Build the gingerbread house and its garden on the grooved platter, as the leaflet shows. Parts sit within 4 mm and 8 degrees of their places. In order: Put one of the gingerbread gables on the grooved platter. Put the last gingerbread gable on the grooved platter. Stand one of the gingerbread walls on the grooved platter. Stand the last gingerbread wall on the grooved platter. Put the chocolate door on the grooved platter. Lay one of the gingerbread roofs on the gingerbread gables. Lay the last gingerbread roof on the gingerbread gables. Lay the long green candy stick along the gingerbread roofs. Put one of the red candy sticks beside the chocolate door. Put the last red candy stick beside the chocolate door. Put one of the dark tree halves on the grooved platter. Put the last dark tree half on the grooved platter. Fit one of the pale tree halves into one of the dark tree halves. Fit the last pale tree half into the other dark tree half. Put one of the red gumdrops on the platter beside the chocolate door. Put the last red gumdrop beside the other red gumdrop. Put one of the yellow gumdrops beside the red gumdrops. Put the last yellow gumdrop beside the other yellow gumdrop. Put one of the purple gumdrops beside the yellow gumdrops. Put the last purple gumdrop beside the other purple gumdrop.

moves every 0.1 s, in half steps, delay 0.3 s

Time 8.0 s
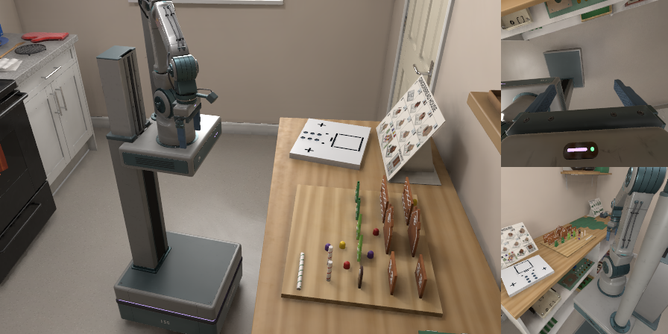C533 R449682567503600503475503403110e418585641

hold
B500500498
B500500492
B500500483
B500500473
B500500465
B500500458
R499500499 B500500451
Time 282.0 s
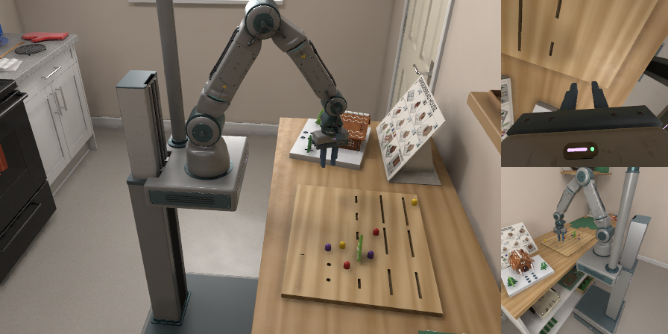C533 R563715575504600499404504473026e507587571

R514504394499518499500
R517502400500518500500
R519502400500518500500
R519502397500516500500
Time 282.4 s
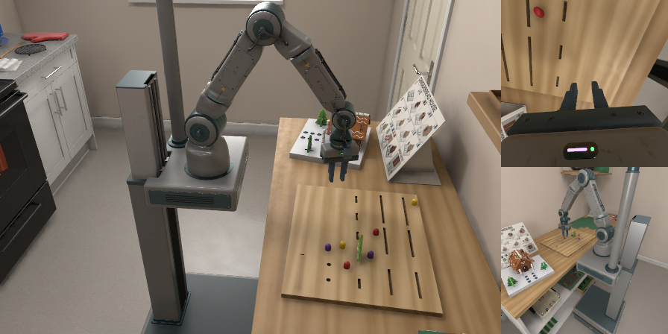C533 R567715553504600499401504485026e509589562

R521502396500516500500
R521498396499518499500
R519498400499518499500
R517498405500516500500
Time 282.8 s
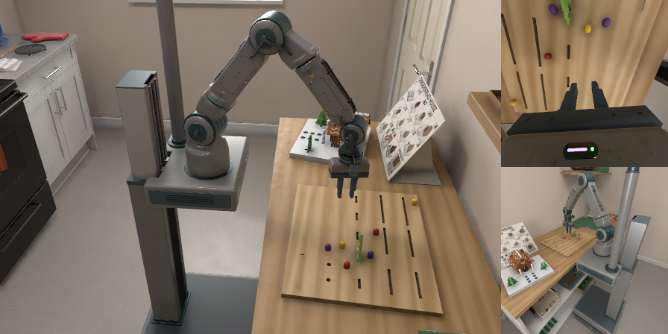C533 R571715532504600498400503498026e512593554

R515504418500512500500e515530455
R513512434499510499500
R509522460499506499500
R504530484
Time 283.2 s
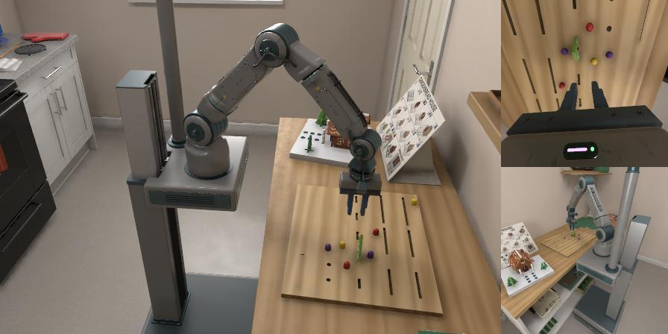C533 R575715511503600498401504510026e516599545

R503528497500502500500
R501518499
R501508501
hold
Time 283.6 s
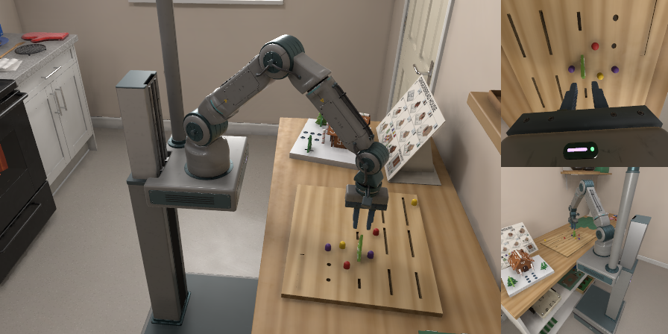C533 R577719502503600498401504515026e519604539

hold
hold
R500504500
R499508501
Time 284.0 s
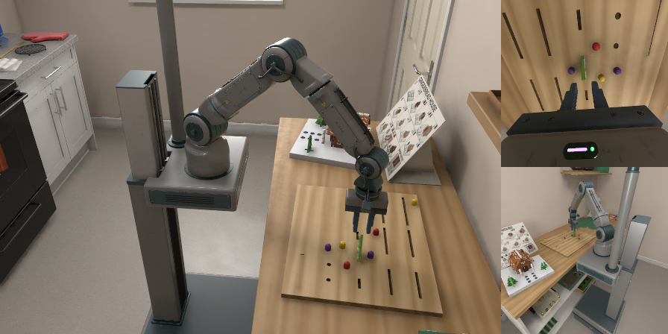C533 R577722502503600498401504516026e520605538

R499516501
R500520500
R500528500
R499536501
